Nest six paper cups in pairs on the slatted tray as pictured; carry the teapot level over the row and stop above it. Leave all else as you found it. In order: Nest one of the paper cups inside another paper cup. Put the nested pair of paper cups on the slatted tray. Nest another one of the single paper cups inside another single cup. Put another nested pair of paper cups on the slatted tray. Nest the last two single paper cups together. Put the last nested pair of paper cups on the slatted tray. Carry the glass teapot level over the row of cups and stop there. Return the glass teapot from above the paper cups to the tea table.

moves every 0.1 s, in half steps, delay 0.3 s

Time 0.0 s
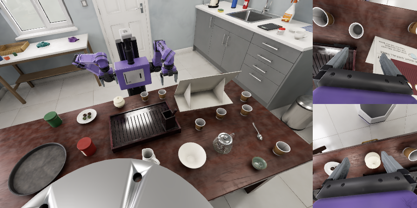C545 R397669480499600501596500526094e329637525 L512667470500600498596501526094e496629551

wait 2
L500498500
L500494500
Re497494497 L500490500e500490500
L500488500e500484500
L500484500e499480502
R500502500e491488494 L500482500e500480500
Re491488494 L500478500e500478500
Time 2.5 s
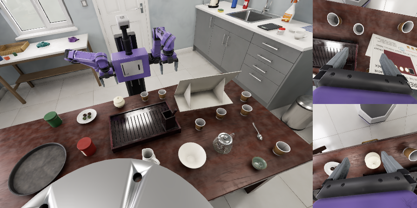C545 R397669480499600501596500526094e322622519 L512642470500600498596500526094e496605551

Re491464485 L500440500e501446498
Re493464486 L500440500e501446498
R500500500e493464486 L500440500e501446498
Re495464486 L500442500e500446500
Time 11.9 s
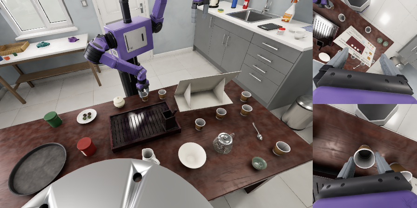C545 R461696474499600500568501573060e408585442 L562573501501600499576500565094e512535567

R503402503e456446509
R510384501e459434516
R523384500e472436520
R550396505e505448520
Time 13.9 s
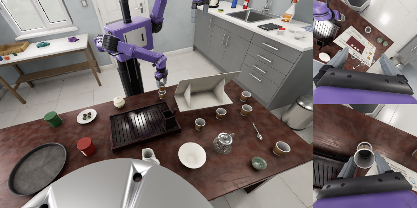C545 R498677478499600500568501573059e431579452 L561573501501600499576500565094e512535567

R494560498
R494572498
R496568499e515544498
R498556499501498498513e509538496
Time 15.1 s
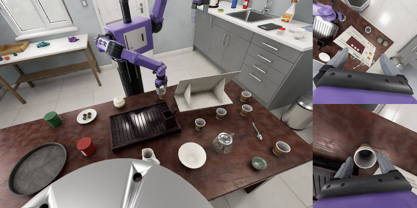C545 R497692478499600500568500574072e434588452 L561573501501600499576500565094e512535567

hold
R499508502
hold
R500500500500500500486
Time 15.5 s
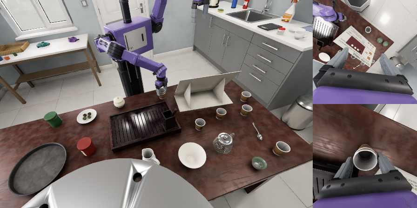C545 R497695477499600501568500574072e435590452 L561573501501600499576500565094e512535567

R500500500
hold
hold
R500496500
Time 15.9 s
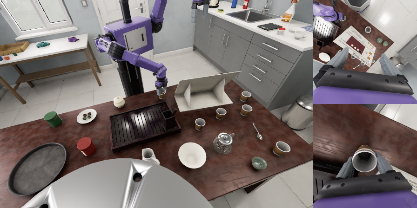C545 R497696478499600500568500574064e436590452 L562573501501600499576500565094e512535567

R500482500
R500462500
R501426498e477460494
R500396494e465444493
R497374487e454434492
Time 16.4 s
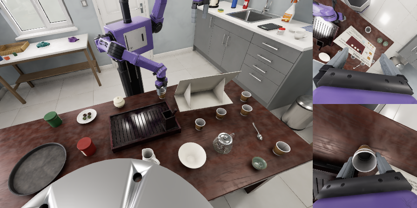C545 R497695478499600500568500574063e436590452 L562573501501600499576500565094e512535567

R492368475e446428494 L498502499
R476386448e431444486 L499516502
R461412420e417464476 L498538506
R448448391e409488470 L496572507500498500500
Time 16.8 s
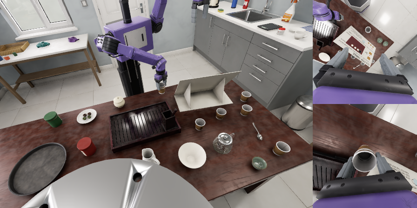C545 R497678476500600500568500574063e430581451 L562573501501600499576501565094e512536567

R440474375e409504468 L494604509500496500500
R435492369e412512473 L495630511
R433498369e415520476 L498640514500496500500
R435500369e422520482 L500644516500496500500
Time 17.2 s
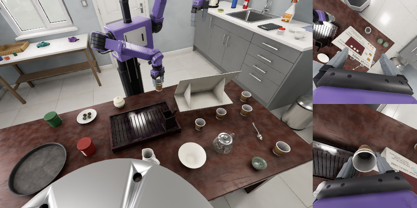C545 R491664463500600501567500574062e418574448 L561581502500600499576501565094e511535568

R435500369e430526484 L500644516500496500500
R437500370e439524488 L500644516500496500500
R437500370e449524491 L500644515500496500500
R437500370e456522495 L500644516498494499500
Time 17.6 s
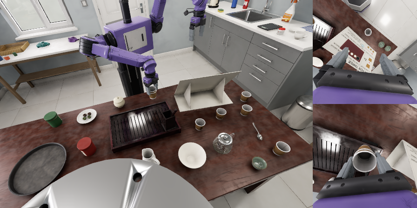C545 R480663441499600501567500574062e403577443 L561604504500600499574501567094e510534570

R436498372e464524495 L501644519499494498492
R436498374e470524496 L500646523
R437496376e481524495 L500646523500496500500
R438498374 L501644521500496500500
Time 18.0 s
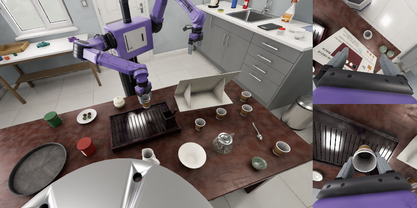C545 R469663419499600501567500574062e393581442 L561629506500600499572501569092e513536566

R442504373 L502642517500496500500
R444518382 L503638513498496499500
R448536398 L501634511498494499500
R459562419 L502626507
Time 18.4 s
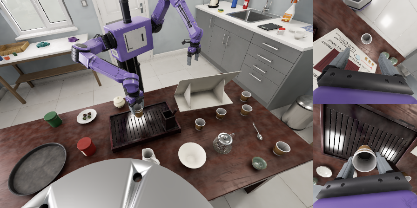C545 R458663398499600501567500574062e389585441 L561653510500600499570500571086e519542559

R473580439 L499614502
R487580463e530550495 L501594498501498498500
R496564482e519542497 L501572498
R501538496 L500542500
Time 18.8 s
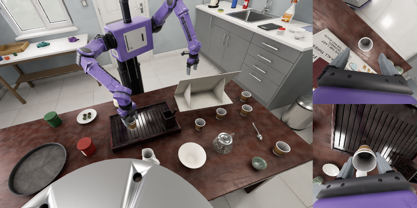C545 R450669381499600501568500574062e393590440 L561676512500600499568501573086e527552551

L499520502
hold
hold
hold
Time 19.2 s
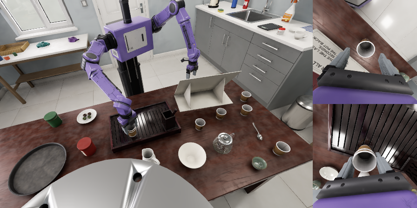C545 R448680378499600501568500574062e397598439 L561688512501600499568500573086e530561545

hold
R502512501 L501516502
R502524501 L503534505
R504536501 L503548505499498502500
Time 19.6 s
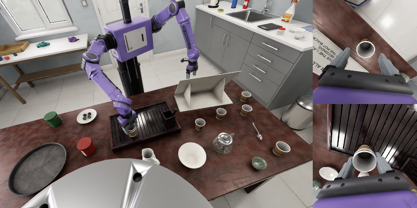C545 R449680378499600500568500574062e397598439 L561688512501600499568500573086e531561545

R504536501 L506550502
R502526501 L504536499
hold
L500504500
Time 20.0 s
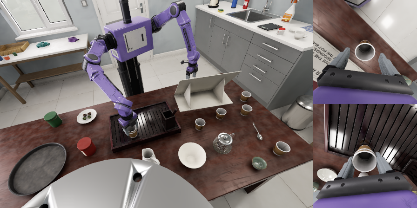C545 R449684378499600501568500574062e399600439 L562693512501600499567500574086e532564544

R499502502500500500516 L498500501499500498472
L500500500
R500502500
hold
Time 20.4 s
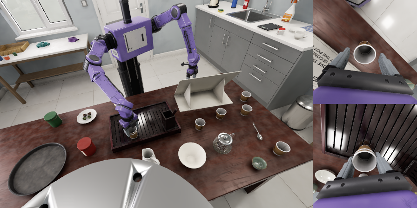C545 R449686378499600500568500574064e400601439 L562697512500600499567501574086e534568543

R500498500 L500498500
R500486500 L499482502
R501470498 L499462502
R499440498 L500426500
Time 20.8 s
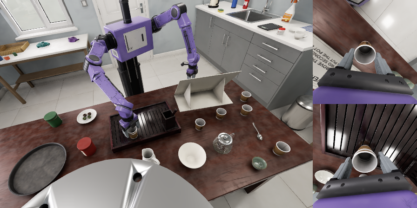C545 R449686378499600501568500574078e400601439 L562697512501600498567501574060e534568543

R498414499 L501396498
R496396501 L501372498
R496392501e474458504 L498362499
R499410502e481470503 L500358500
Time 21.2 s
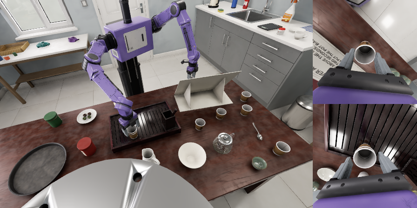C545 R449680378499600501567500574078e399599439 L562689512501600498567501574059e532564545

R501436502e489478503 L500358500
R502466501 L500360500501500502500
L498362499
R500496500 L498360501
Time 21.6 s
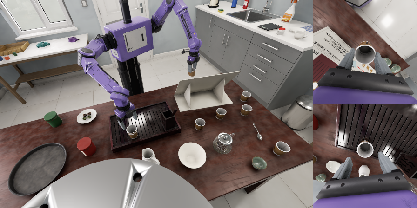C545 R449663378499600500568500574078e394591440 L562666512502600498567501574059e525550553

L498358501
L499360502
L501368502
L502394501
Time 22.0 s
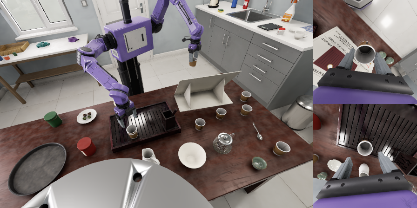C545 R449661378499600501568500574078e394590440 L562643512501600498567501574059e517539562

L502422501
L502456501
hold
hold
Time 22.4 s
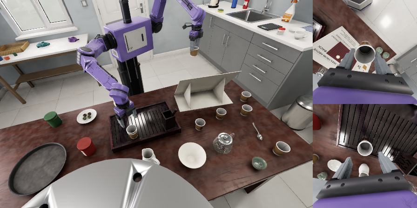C545 R449661378499600501568500574078e394590440 L562622512501600498567501574059e511534570

hold
hold
B503500501
B512500504
B526500509
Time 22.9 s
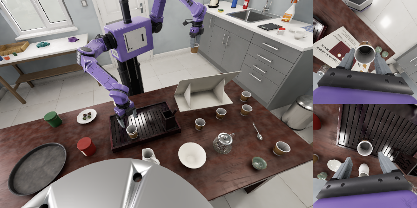C545 R449661378499600501568500574078e394590440 L562618512501600498567501574059e510533572

B540501514
B552501518
B560501520
B565501521
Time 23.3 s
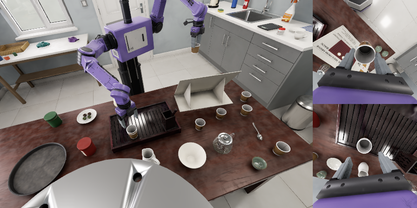C545 R452660376499600500567500574078e398590436 L564618511501600498567501575059e513533569

R502500501 L499500502 B567502523
B565502522
B560501519
R498498501 B552501515
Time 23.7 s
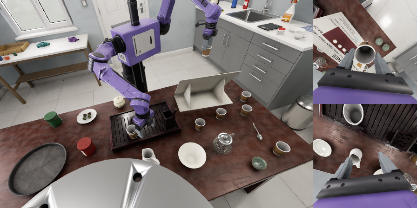C545 R479661359499600501563500578078e420590417 L584619500501600499563501578059e528533556

B542501513
B528500509
B514500503
B503500497
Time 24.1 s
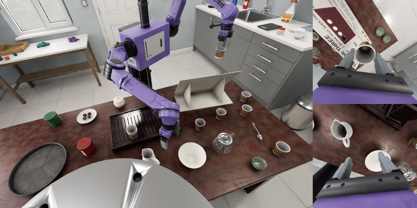C545 R507661343498600501558500581078e445590398 L604619490500600499558501581059e545533543

B499500489
B499500479
L499500496 B500500469
R501504496 B500500460
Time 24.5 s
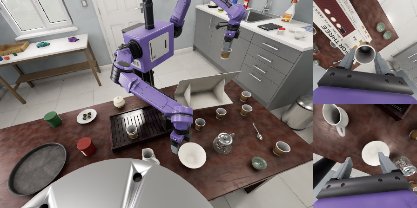C545 R516661339498600501557500582078e453590393 L610619487500600499557501582059e550533539

B500500451
R496500501 B500500443
L496496501 B500500435
R496498501 B500500429
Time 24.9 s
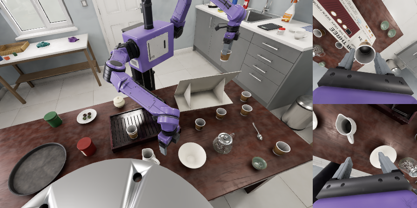C545 R501661336499600500563501577078e442589395 L606619477500600498563501578059e551533533

R496500499 L499500498 B500500424
B500500420
B500500416
B500500414
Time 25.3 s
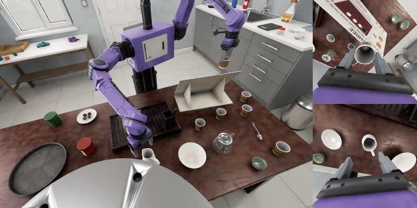C545 R467661335499600501576500565078e420589402 L596618454500600498576501565059e552533519

B500500412
B500500412
B500500413
B500500416
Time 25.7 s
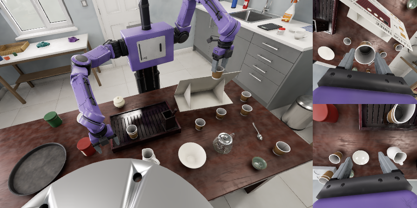C545 R424661341499600501589500546078e394589418 L577619427500600498589501546059e549533501

B500500419
B500500423
B500500428
B500500435
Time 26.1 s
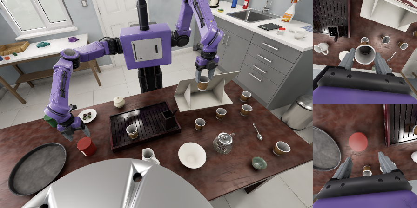C545 R381661358499600501597500523078e371589440 L551619404500600499597501523059e541533483

B500500442
R502498499 B500500450
B500500459
L504500501 B500500468
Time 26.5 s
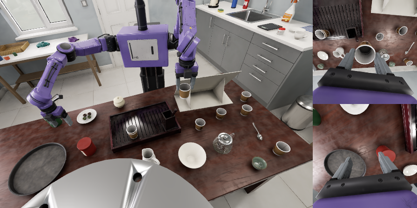C545 R349661380500600501600500502078e356589463 L525618391499600499600501503059e532533469

R504500499 B500500477
B500500487
R505500497 L504500501
hold
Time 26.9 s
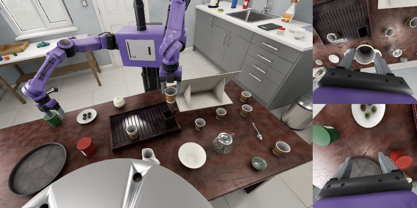C545 R333661396500600501599500490078e350589477 L508618385499600499600501490059e525533463

hold
hold
hold
hold
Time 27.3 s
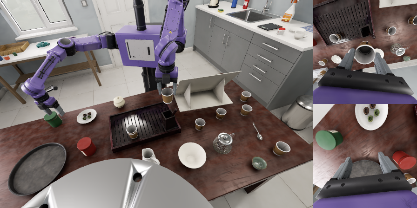C545 R331661400500600501599500487078e349589480 L506618385499600499599501488059e524533462

L512510503
L526522505
L549544511500502500500
L568560516500504500500
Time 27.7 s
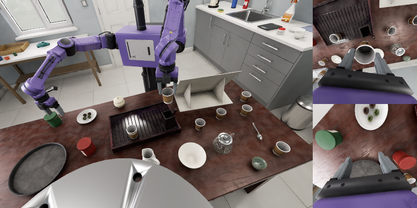C545 R331661399500600501599500488078e349589480 L506618385499600499599501488059e524533462

L585576522
L593582524500504500500
L597588525500504500500
L599590524
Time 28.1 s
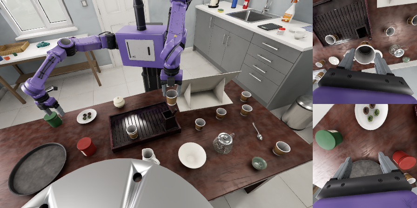C545 R331661399500600501599500488078e349589480 L512624386499600499599501487059e527533461

L602590522501504498500
L602588522499506498500
L602588522
L598588521498504499500
